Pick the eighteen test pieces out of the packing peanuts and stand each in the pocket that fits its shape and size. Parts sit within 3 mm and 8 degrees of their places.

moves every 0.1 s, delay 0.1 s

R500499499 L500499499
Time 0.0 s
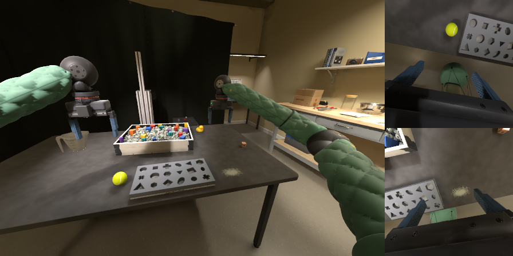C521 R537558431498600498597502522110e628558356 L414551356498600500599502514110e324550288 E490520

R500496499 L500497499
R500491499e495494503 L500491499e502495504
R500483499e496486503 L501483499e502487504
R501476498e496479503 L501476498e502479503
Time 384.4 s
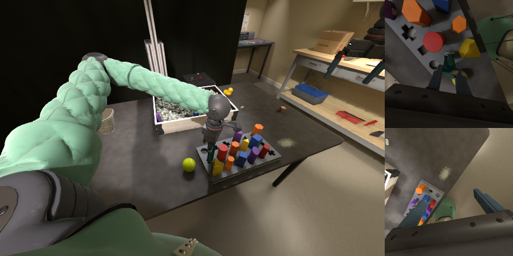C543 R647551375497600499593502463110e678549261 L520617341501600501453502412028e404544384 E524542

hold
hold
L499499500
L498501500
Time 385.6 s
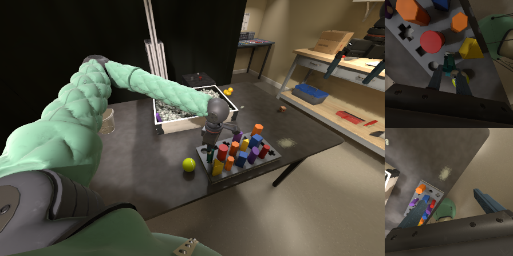C543 R647551375497600499593502463110e678549261 L519621341501600501452502412028e404546384 E524542

L499503500
L499503500e500502501
L499504500e501502501
L499505499e503503501
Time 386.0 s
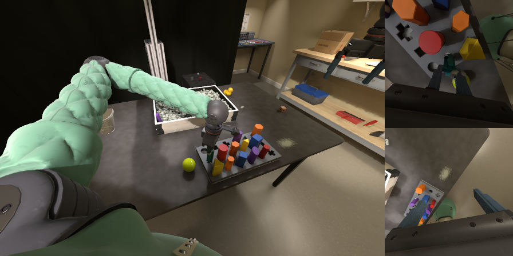C543 R647551375497600499593502463110e678549261 L519623341501600501452502412028e404547384 E524542

L499505499
hold
L499500499501500500514
L499500499501500500508
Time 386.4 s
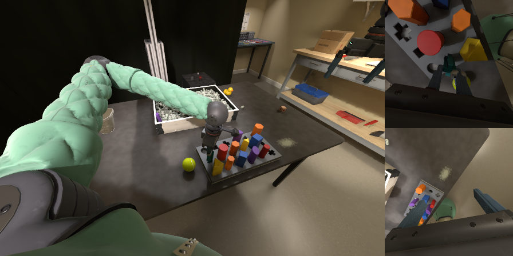C543 R647550375497600499593502463110e678549261 L519624341501600501452502412028e404547385 E524542

hold
hold
hold
hold
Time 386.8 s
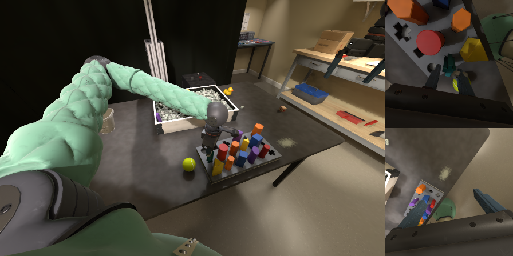C543 R647550375497600499593502463110e678549261 L519624341501600502452502412036e405547385 E524542

hold
hold
hold
hold
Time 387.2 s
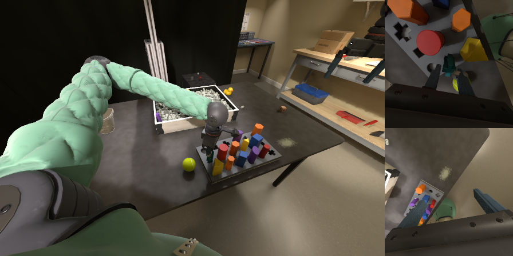C543 R647550375497600499593502463110e678549261 L519624341501600502452502412036e405547385 E524542

hold
hold
hold
hold
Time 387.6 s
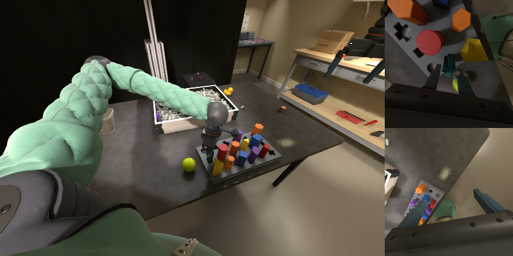C543 R647550375497600499593502463110e678549261 L519624341501600502452502412036e405547385 E524542

hold
hold
hold
hold
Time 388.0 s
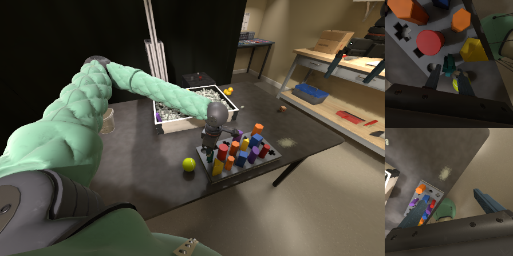C543 R647550375497600499593502463110e678549261 L519624341501600502452502412036e405547385 E524542

hold
hold
hold
hold
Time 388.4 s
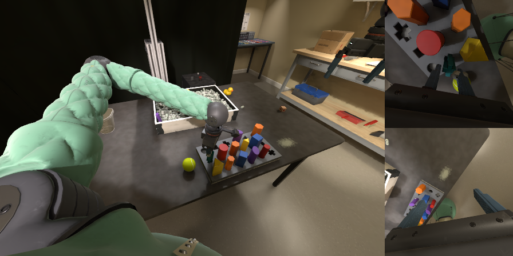C543 R647550375497600499593502463110e678549261 L519624341501600502452502412036e405547385 E524542

hold
hold
hold
hold
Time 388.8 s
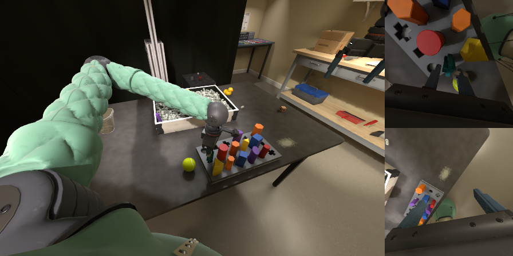C543 R647550375497600499593502463110e678549261 L519624341501600502452502412036e405547385 E524542

hold
hold
hold
hold
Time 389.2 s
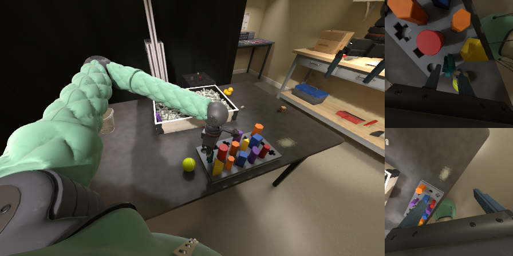C543 R647550375497600499593502463110e678549261 L519624341501600502452502412036e405547385 E524542

hold
hold
hold
hold
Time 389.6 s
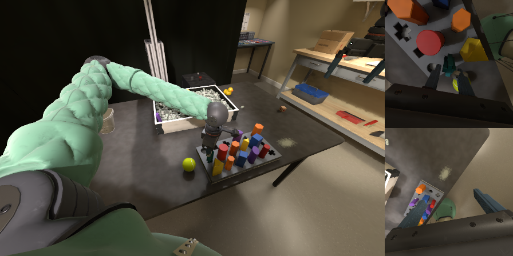C543 R647550375497600499593502463110e678549261 L519624341501600502452502412036e405547385 E524542

hold
hold
hold
hold
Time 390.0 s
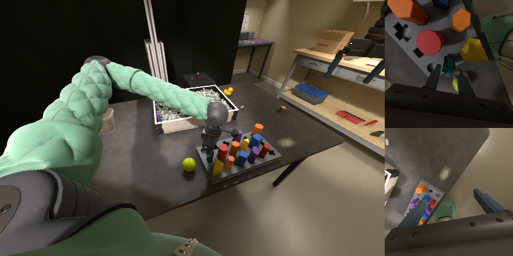C543 R647550375497600499593502463110e678549261 L519624341501600502452502412036e405547385 E524542

hold
hold
hold
hold
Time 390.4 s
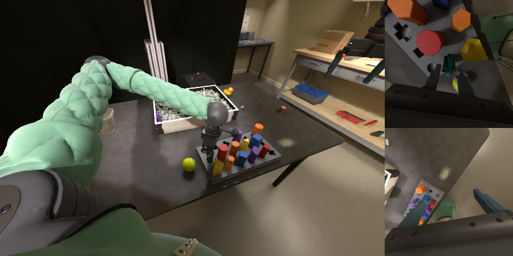C543 R647550375497600499593502463110e678549261 L519624341501600502452502412036e405547385 E524542

hold
hold
hold
hold
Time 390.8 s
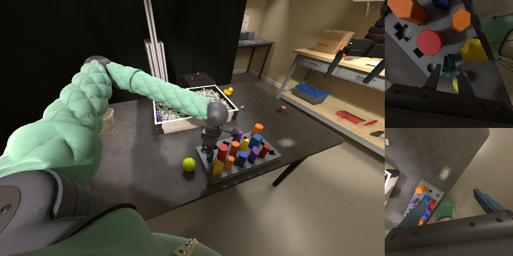C543 R647550375497600499593502463110e678549261 L519624341501600502452502412036e405547385 E524542

hold
hold
hold
hold
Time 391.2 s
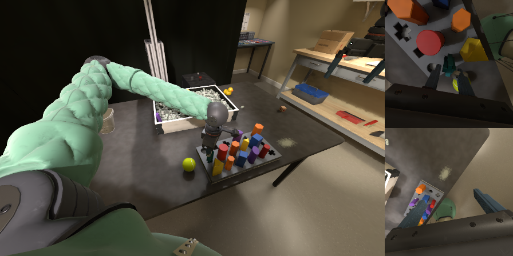C543 R647550375497600499593502463110e678549261 L519624341501600502452502412036e405547385 E524542

hold
hold
hold
hold
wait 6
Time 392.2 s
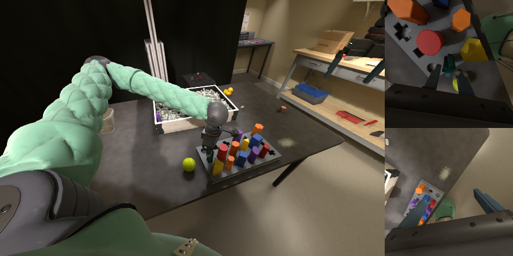C543 R647550375497600499593502463110e678549261 L519624341501600502452502412036e405547385 E524542

hold
hold
hold
hold
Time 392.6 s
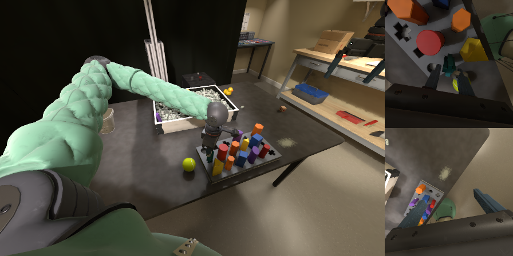C543 R647550375497600499593502463110e678549261 L519624341501600502452502412036e405547385 E524542

hold
hold
hold
hold
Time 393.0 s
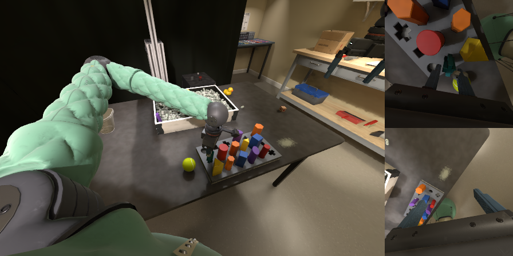C543 R647550375497600499593502463110e678549261 L519624341501600502452502412036e405547385 E524542

hold
hold
hold
hold
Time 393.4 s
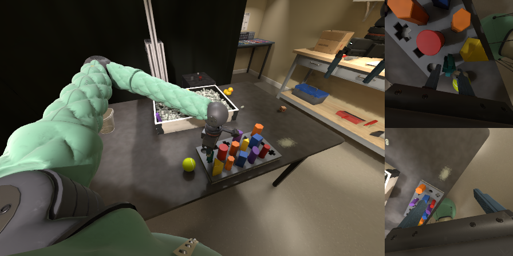C543 R647550375497600499593502463110e678549261 L519624341501600502452502412036e405547385 E524542

hold
hold
hold
hold
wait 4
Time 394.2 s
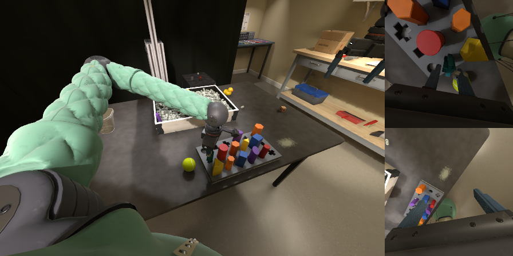C543 R647550375497600499593502463110e678549261 L519624341501600502452502412036e405547385 E524542

hold
hold
hold
hold
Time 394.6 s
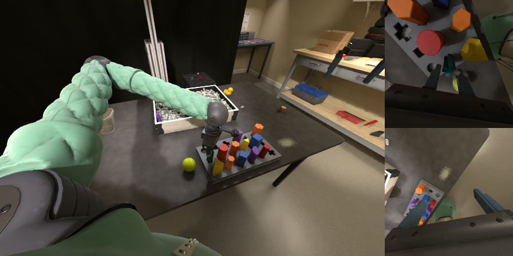C543 R647550375497600499593502463110e678549261 L519624341501600502452502412036e405547385 E524542

hold
hold
hold
hold
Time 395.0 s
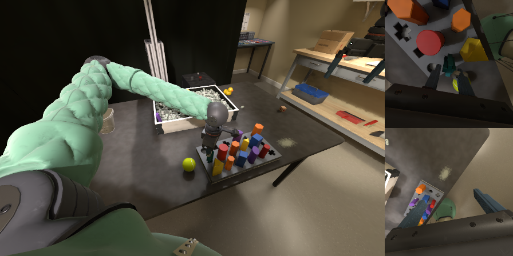C543 R647550375497600499593502463110e678549261 L519624341501600502452502412036e405547385 E524542

hold
hold
hold
hold
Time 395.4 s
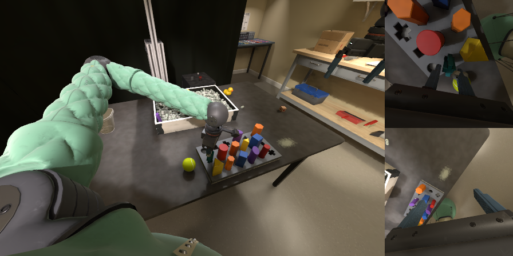C543 R647550375497600499593502463110e678549261 L519624341501600502452502412036e405547385 E524542

hold
hold
hold
hold
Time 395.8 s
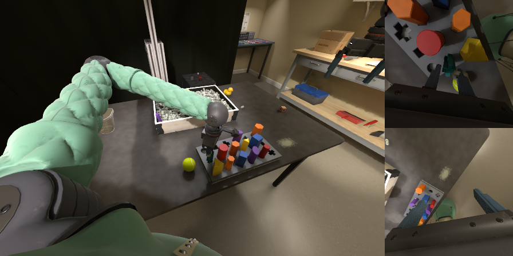C543 R647550375497600499593502463110e678549261 L519624341501600502452502412036e405547385 E524542

hold
L500491499
L500481501500500500540
L501470509500501499540
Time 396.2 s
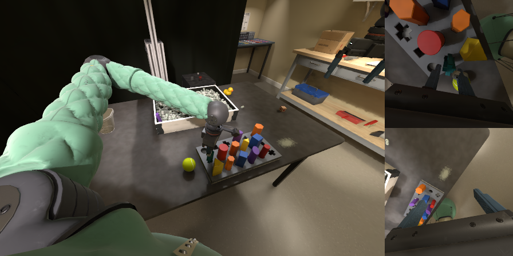C543 R647550375497600499593502463110e678549261 L519622341501600502452502412036e405546385 E524542

L503466521500502500540
L507472537501506500535e494488498
L510485549501512500500e499494499
L512494556502518500500e501500501
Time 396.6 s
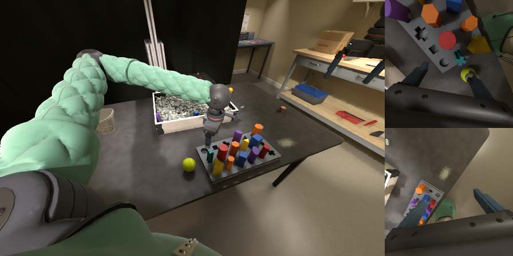C543 R647551375497600499593502463110e678550261 L522612353502600502447503415090e402542384 E524542

L511500555503522500500e504505502
L511501556504526500500e507505503
L510501555504527500500e509505503
L510500556504527501500e512504504
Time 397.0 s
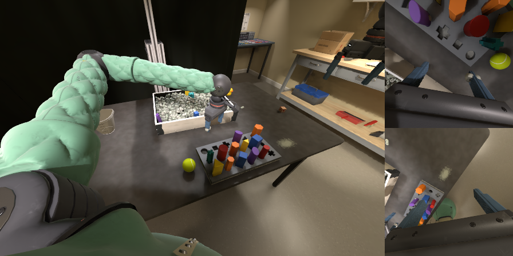C543 R647551375497600499593502463110e679550261 L527612376502600505422505438090e402542383 E524542

L510500556505527501500e512502504
L510500556505527501500e516503505
L510501557505527501500e516504505
L511502555504527502500e519504506
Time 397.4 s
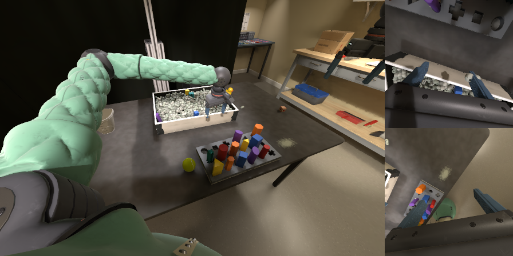C543 R647550375497600499593502463110e678549261 L532612400503600509404506472090e405541384 E524542

L511502555504527503500e522507507
L511502554504524502500e524505507
L510503554504521502500
L510503555504515501500
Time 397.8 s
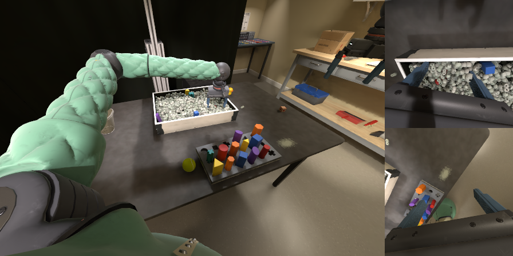C543 R646550375497600499593502463110e678549261 L537613423504599512400503508090e412542386 E524542

L510504551503510501500
L508503538e527508506
L507501525501502500500e524506505
L503499512e516503503
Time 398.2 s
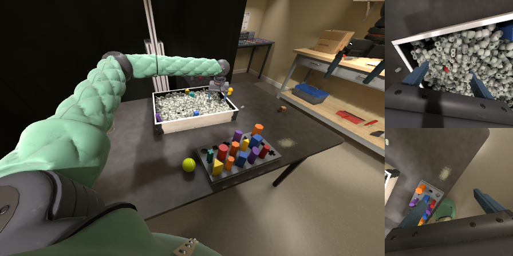C543 R646551374497600499593502463110e678549260 L541615442504599514402501521090e421544388 E524542

Le510506502
hold
hold
hold
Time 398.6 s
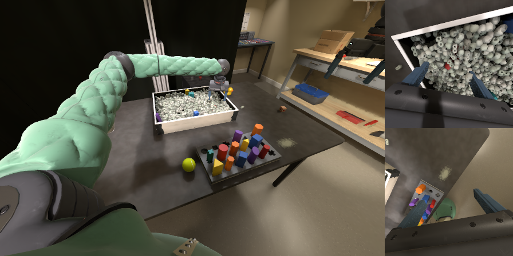C543 R646550374497600499593502463110e678549261 L541614444504599514402501521090e422544388 E524542

L500499499
hold
hold
hold
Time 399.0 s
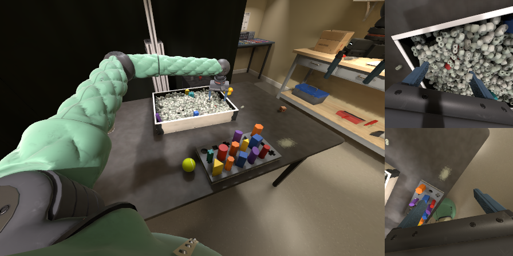C543 R646551374497600499593502463110e678549261 L542615444504599514402501521090e423544388 E524542

hold
hold
hold
hold
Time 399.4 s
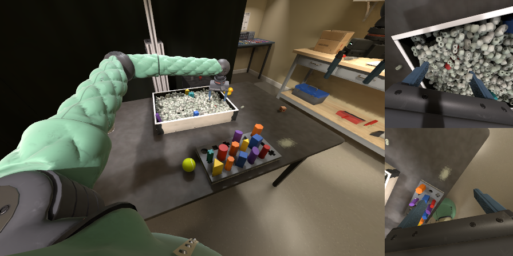C543 R646550374497600499593502463110e678549261 L542615444504599514402501521090e423544388 E524542

hold
hold
hold
hold
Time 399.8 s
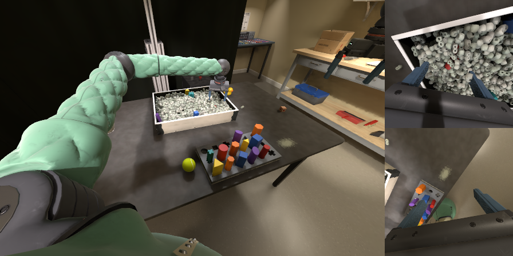C543 R646550374497600499593502463110e678549261 L542615444504599514402501521090e423544388 E524542

hold
hold
hold
hold
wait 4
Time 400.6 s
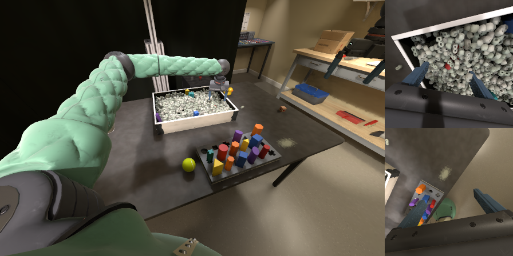C543 R646550374497600499593502463110e678549261 L542615444504599514402501521090e423544388 E524542

hold
hold
hold
hold
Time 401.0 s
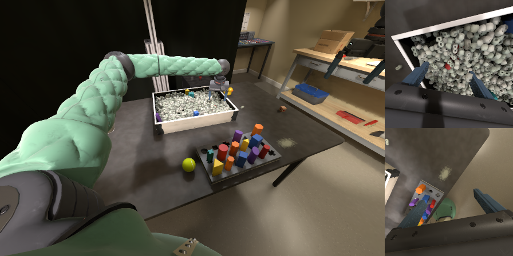C543 R646550374497600499593502463110e678549261 L542615444504599514402501521090e423544388 E524542

hold
hold
hold
hold
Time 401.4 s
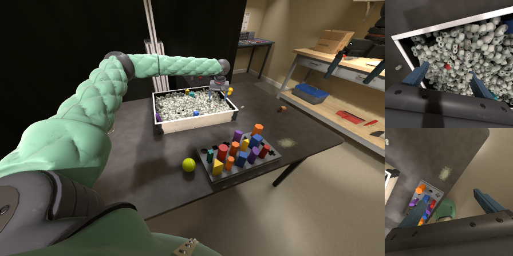C543 R646550374497600499593502463110e678549261 L542615444504599514402501521090e423544388 E524542

hold
hold
hold
hold
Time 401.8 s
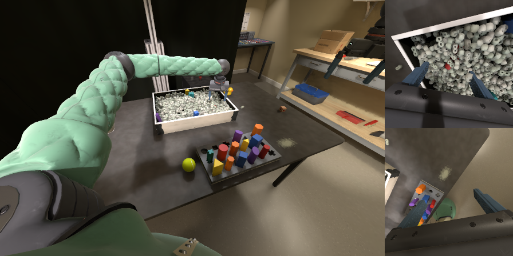C543 R646550374497600499593502463110e678549261 L542615444504599514402501521090e423544388 E524542

hold
hold
hold
hold
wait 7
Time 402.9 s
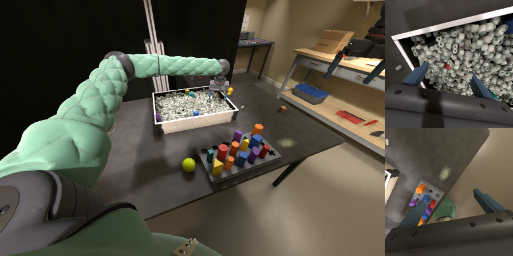C543 R646550374497600499593502463110e678549261 L542615444504599514402501521090e423544388 E524542

hold
hold
hold
hold
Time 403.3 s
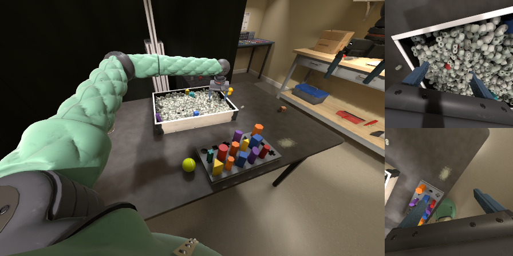C543 R646550374497600499593502463110e678549261 L542615444504599514402501521090e423544388 E524542

hold
hold
hold
hold
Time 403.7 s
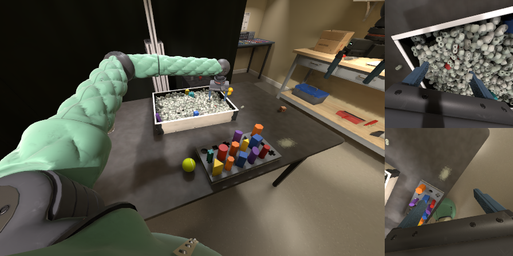C543 R646550374497600499593502463110e678549261 L542615444504599514402501521090e423544388 E524542

hold
hold
hold
hold
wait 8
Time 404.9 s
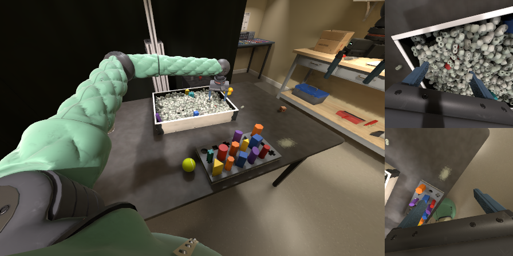C543 R646550374497600499593502463110e678549261 L542615444504599514402501521090e423544388 E524542

hold
hold
hold
hold
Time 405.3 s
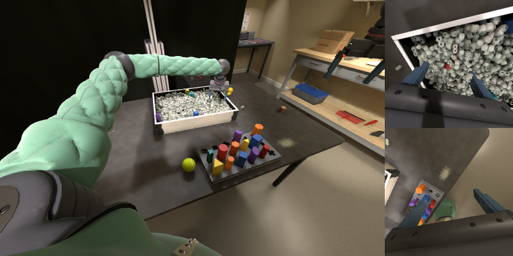C543 R646550374497600499593502463110e678549261 L542615444504599514402501521090e423544388 E524542

hold
hold
hold
hold
